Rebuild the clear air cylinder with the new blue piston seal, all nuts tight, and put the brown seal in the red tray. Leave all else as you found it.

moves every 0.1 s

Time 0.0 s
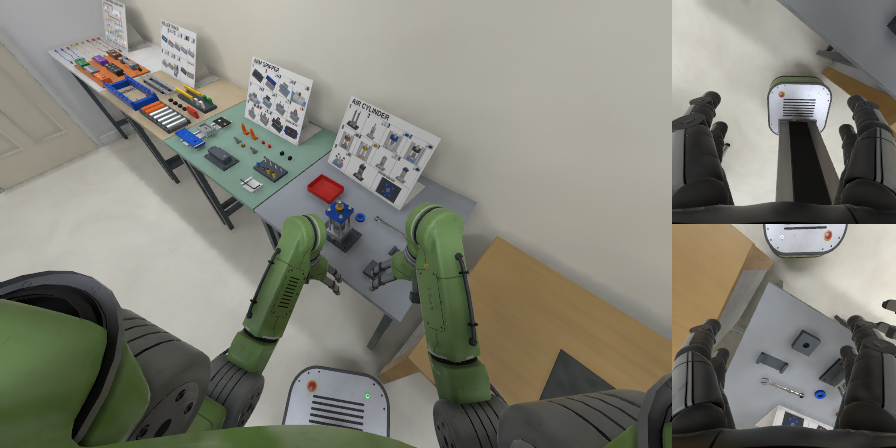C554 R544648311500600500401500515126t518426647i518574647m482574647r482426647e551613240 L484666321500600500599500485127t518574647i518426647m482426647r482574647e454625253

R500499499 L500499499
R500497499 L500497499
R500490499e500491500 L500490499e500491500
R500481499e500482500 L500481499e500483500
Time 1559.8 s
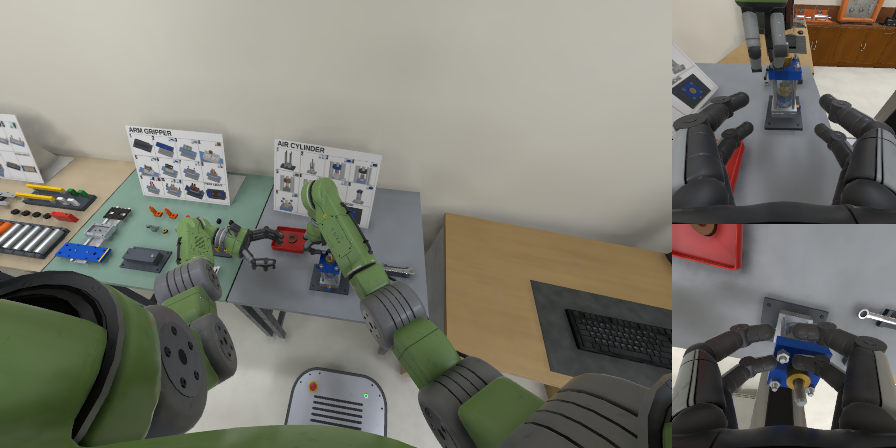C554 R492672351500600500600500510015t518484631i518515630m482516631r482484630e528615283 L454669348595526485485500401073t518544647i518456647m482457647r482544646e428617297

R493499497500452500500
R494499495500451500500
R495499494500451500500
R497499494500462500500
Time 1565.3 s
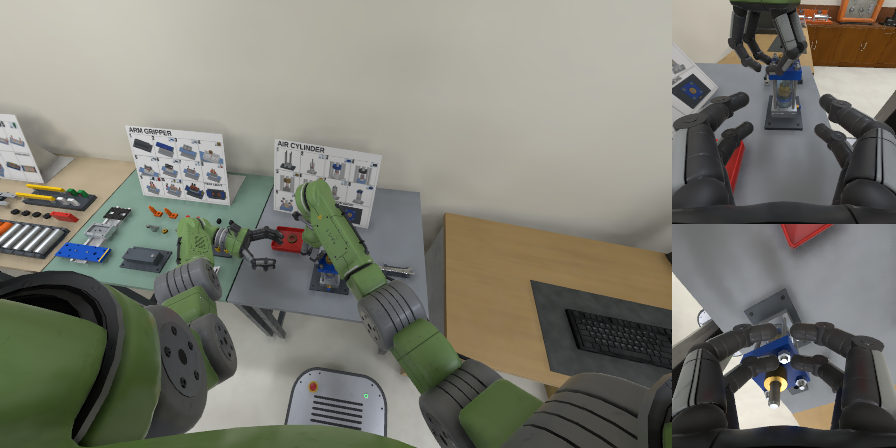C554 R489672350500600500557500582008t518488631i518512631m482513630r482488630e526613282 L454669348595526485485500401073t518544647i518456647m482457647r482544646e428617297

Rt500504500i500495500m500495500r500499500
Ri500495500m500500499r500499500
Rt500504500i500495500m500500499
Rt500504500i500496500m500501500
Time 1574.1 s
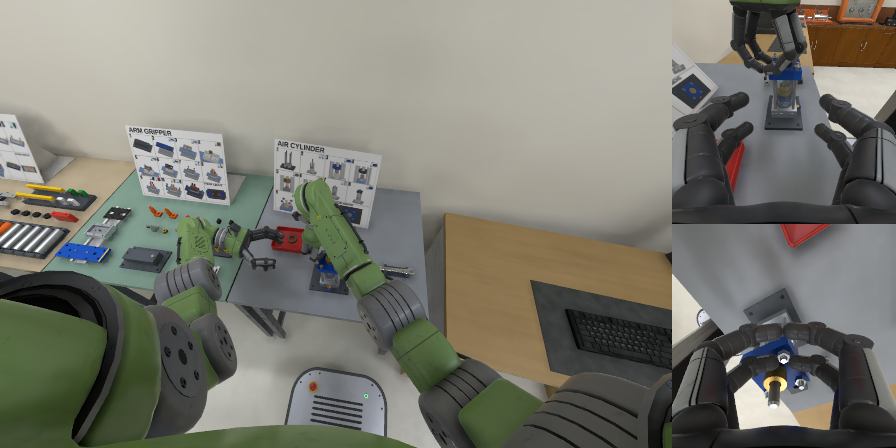C554 R489672350500600500557500582000t518493631i518506631m482512631r482487631e526612282 L454669348595526485485500401073t518544647i518456647m482457647r482544646e428617297

Rt500504500
Rt500502497i500494496m500494497r500506497
Rt500501497
Rt500502497i500493496m500493497r500507497
hold
R502499500500510501500t500504498i500494497m500492497r500507497
R504500502500529500500t500505498i500493496m500491496r500508497
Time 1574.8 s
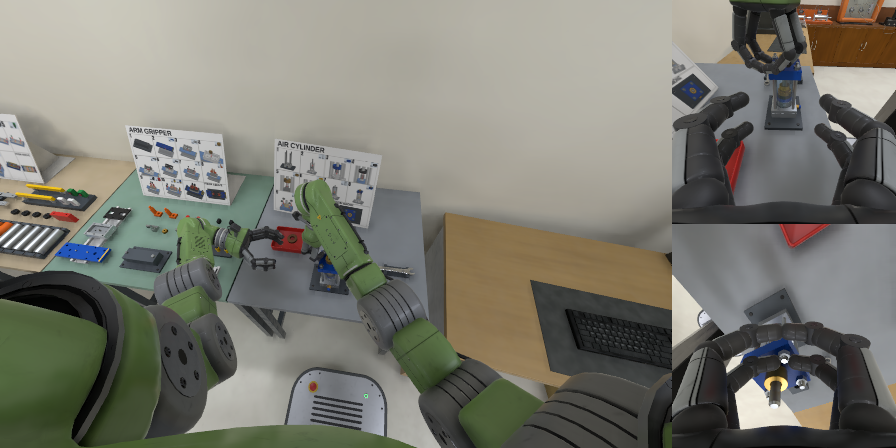C554 R489672350500600500561500580000t518493630i518504630m482512631r482488630e526613282 L454669348595526485485500401073t518544647i518456647m482457647r482544646e428617297

R506500503500543500500i500492496r500509496
R507500503500548500500t500505497i500491495m500490495r500510495
R508500502501549500500t500506496i500491494m500489494
R509500500501549500500i500490493m500488493r500511494
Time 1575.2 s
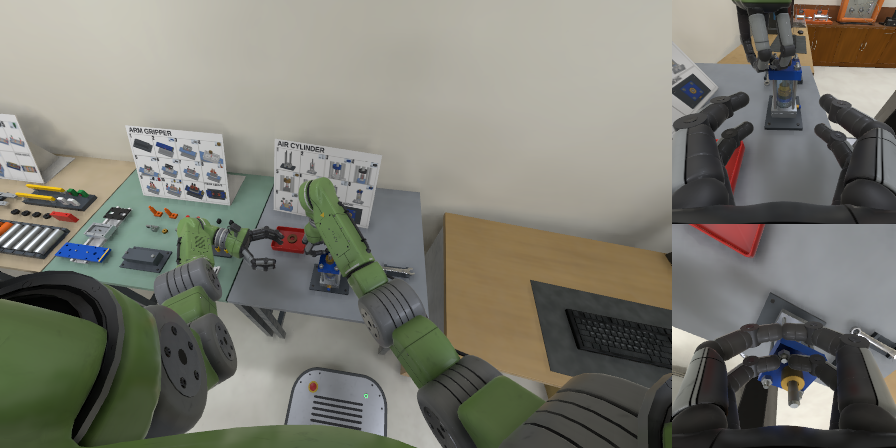C554 R491672351500600500594500535000t518493630i518504630m482512631r482488630e527614283 L454669348595526485485500401073t518544647i518456647m482457647r482544646e428617297

R507500500500538500500t500507496i500489493r500512494
R505500499500520500500m500487493r500513493
Rt500508495i500488492m500486492r500514492
Ri500487491m500485491
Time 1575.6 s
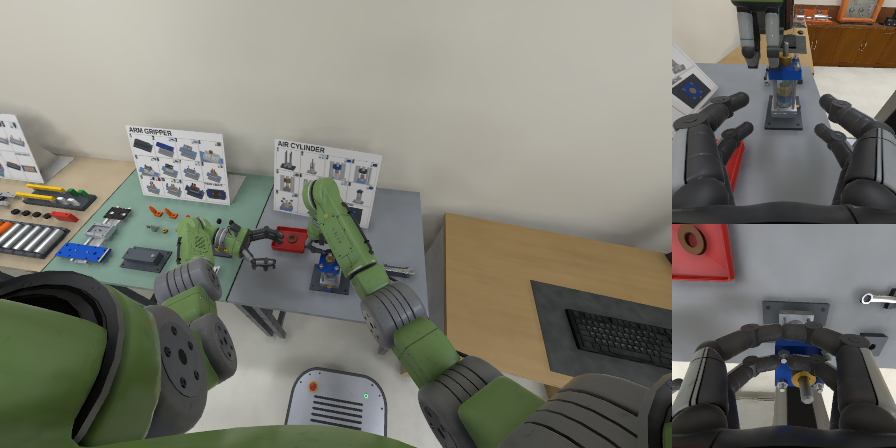C554 R493672352500600500600500491000t518493630i518504630m482511631r482488631e528616283 L454669348595526485485500401073t518544647i518456647m482457647r482544646e428617297

Rt500509494i500486490r500515491
Rt500507495i500488492m500486492r500514492
Rt500501498i500497496m500493496r500507496
Rt500494500i500507500m500501499r500500499
Rt500491501i500511501m500504500r500497500
R501500499i500510501m500505500r500497500
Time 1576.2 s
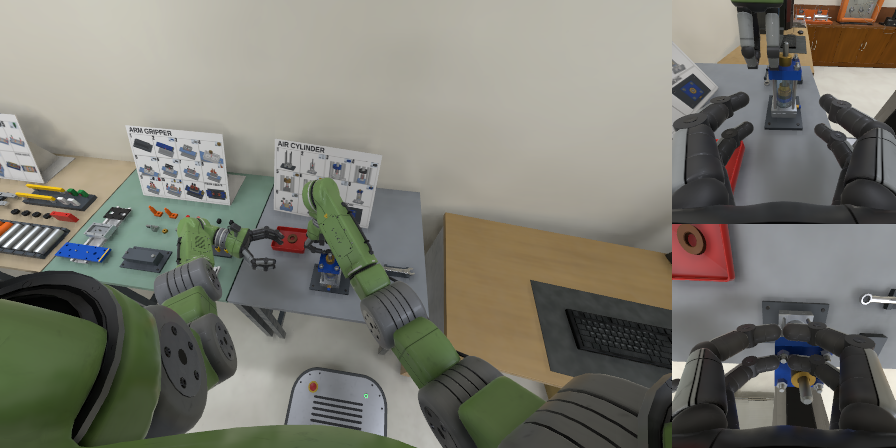C554 R493672352500600500600500492005t518488630i518509630m482512630r482487630e528616283 L454669348595526485485500401073t518544647i518456647m482457647r482544646e428617297

Rr500497501
Rt500499500m500502500
hold
R499499498500489500500
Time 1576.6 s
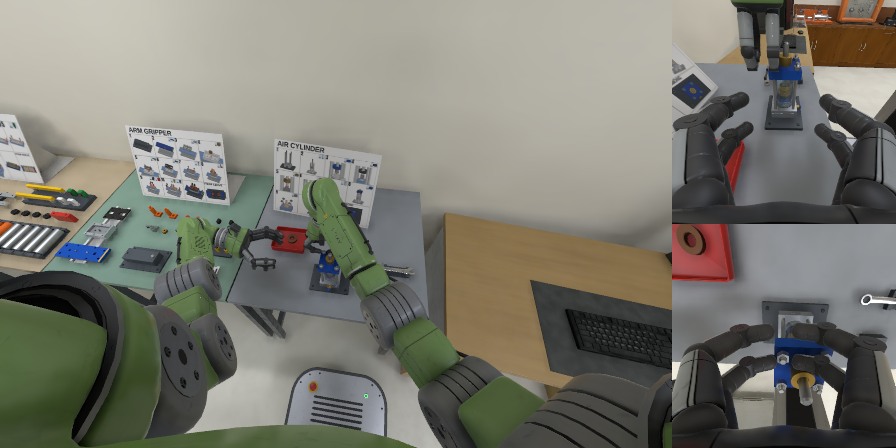C554 R493672351500600500600500492015t518484631i518515630m482516631r482484631e528616283 L454669348595526485485500401073t518544647i518456647m482457647r482544646e428617297

R496499498500471500500
R494499498500457500500
R493498497500452500500
R494499496500451500500
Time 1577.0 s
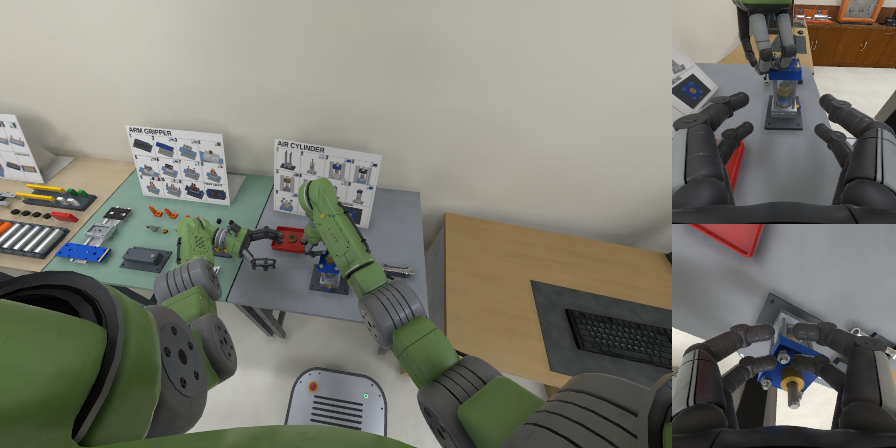C554 R490672351500600500590500543015t518484630i518515630m482516631r482484631e527614283 L454669348595526485485500401073t518544647i518456647m482457647r482544646e428617297

R495499494500452501500
R497500494500462501500
R499499496500480500500
hold
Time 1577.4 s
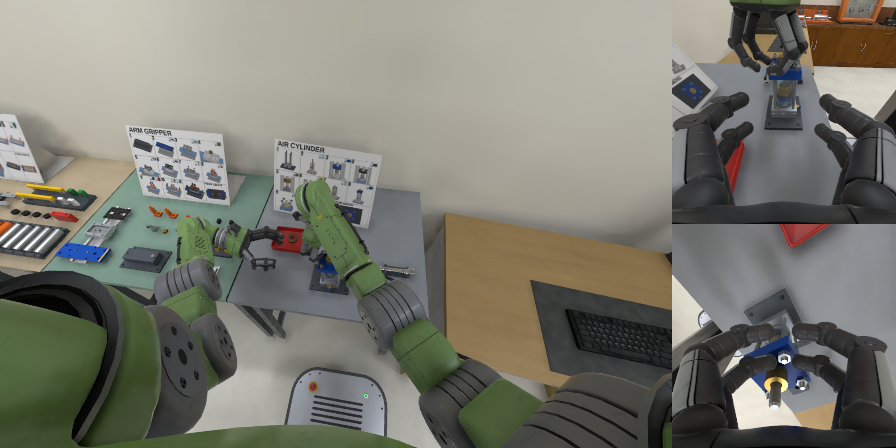C554 R489672350500600500558500582015t518484630i518515630m482516631r482484631e526612282 L454669348595526485485500401073t518544647i518456647m482457647r482544646e428617297

R501499499
hold
Rt500506500i500495500m500495500r500505500
hold
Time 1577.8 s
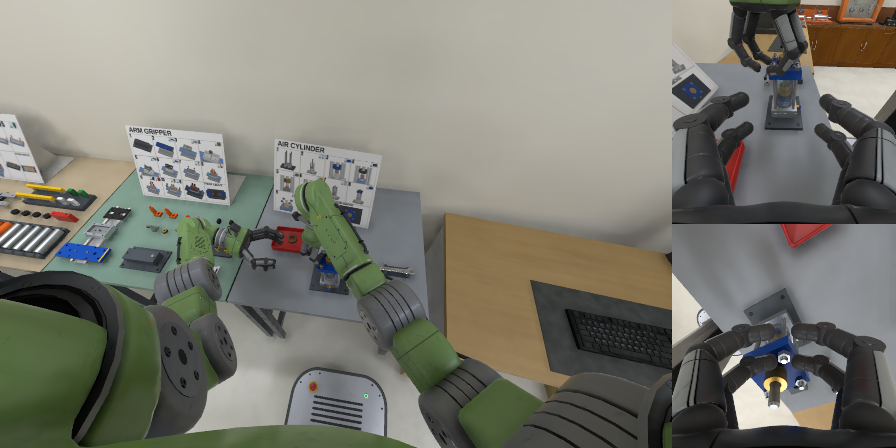C554 R489672350500600500557500582010t518487631i518513630m482514631r482486631e526612282 L454669348595526485485500401073t518544647i518456647m482457647r482544646e428617297

Ri500495500m500495500r500505500
Rt500503500i500495500m500495500r500501499
Rt500503500i500495500m500500499r500500499
Rt500503500i500495500m500500499
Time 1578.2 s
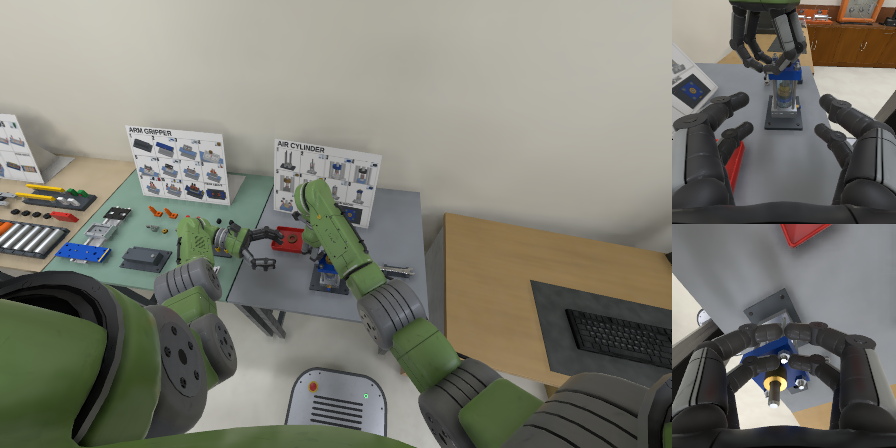C554 R489672350500600500557500582001t518491631i518508631m482512631r482487631e526612282 L454669348595526485485500401073t518544647i518456647m482457647r482544646e428617297

Rt500504500i500496500
Rt500499500i500499500m500499500r500501500
Rt500502498i500495497m500494498r500506498
Ri500495496m500494497
Rt500503498i500495497m500493498
Rm500493497r500506497
R502500500500510500500
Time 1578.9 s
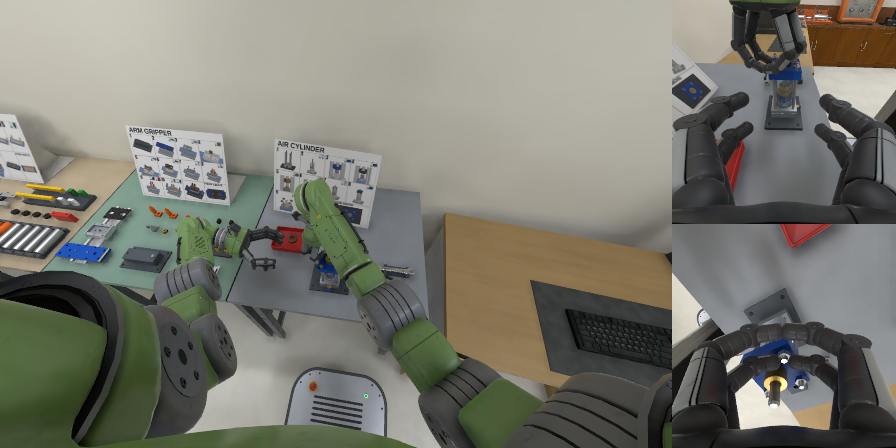C554 R489672350500600500557500582000t518493630i518505630m482511631r482488631e526612282 L454669348595526485485500401073t518544647i518456647m482457647r482544646e428617297

R504501502500529500500
R506501503501543500500t500503498i500495497
R508501503501548500500t500504498i500494497m500492496r500508496
R509500502500549500500i500493496m500491496
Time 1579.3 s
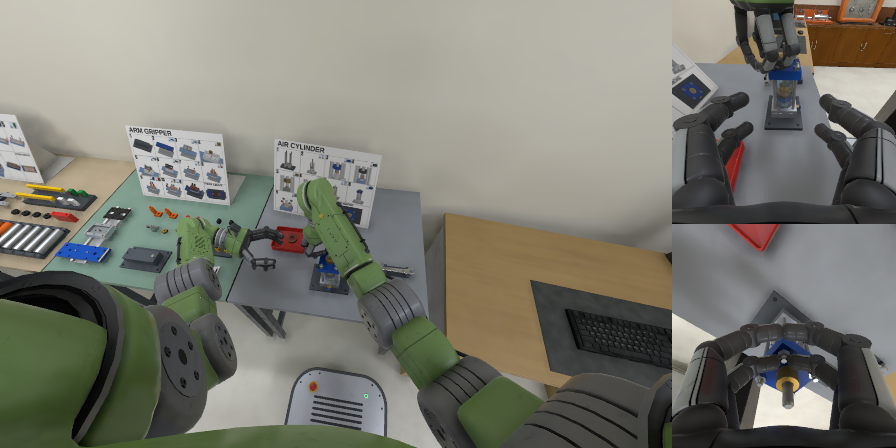C554 R490672351500600500590500544000t518493630i518505630m482511631r482488631e527614283 L454669348595526485485500401073t518544647i518456647m482457647r482544646e428617297

R509500500500550500500t500505497m500490495r500509495
R507500500501539500500i500492495r500510494
R504500499501520500500t500505497i500491495m500489494r500511494
Rt500506496i500491494m500488493r500512493
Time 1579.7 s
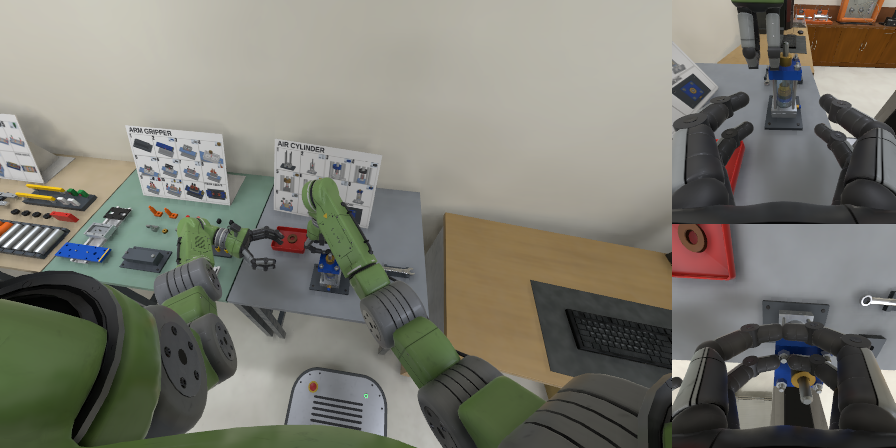C554 R493672352500600500600500492000t518493630i518505630m482511631r482488631e528616283 L454669348595526485485500401073t518544647i518456647m482457647r482544646e428617297

Ri500490494m500487493r500513493
Rt500507495i500489493m500487492r500514492
Rt500506496i500491494m500488493r500512493
Rt500500498i500499497m500494496r500506496
Rt500493500i500508500m500502499r500499499
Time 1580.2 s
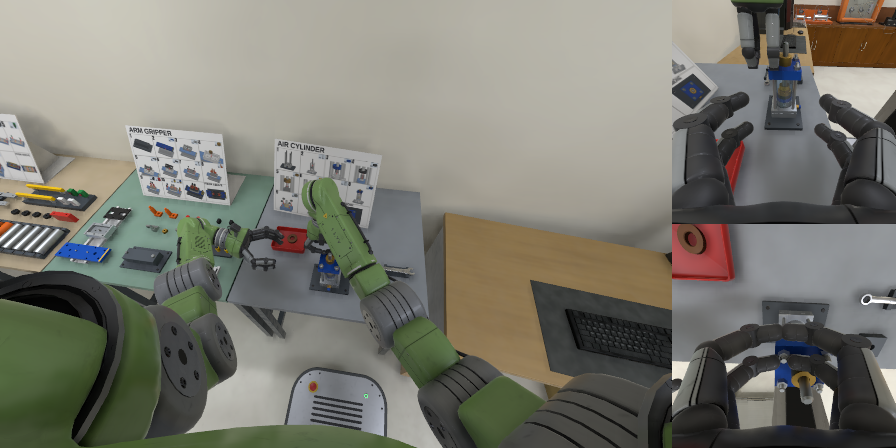C554 R493672352500600500600500492000t518493629i518505629m482511630r482488630e528616283 L454669348595526485485500401073t518544647i518456647m482457647r482544646e428617297

Rt500491501i500511501m500504500r500497500
Rm500505501r500496501
Rm500504501r500497501
Rm500502500
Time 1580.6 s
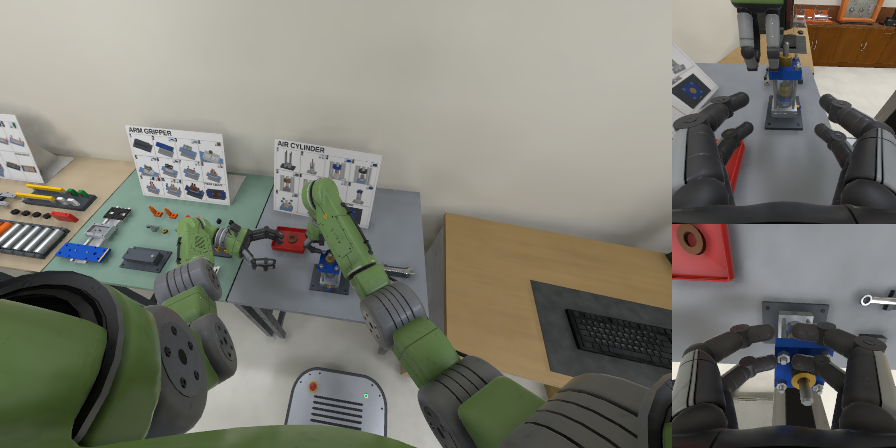C554 R493672351500600500600500492014t518485630i518515630m482515631r482484631e528616283 L454669348595526485485500401073t518544647i518456647m482457647r482544646e428617297

hold
R500499498500490500500
R497499498500471500500
R494500498500457500500
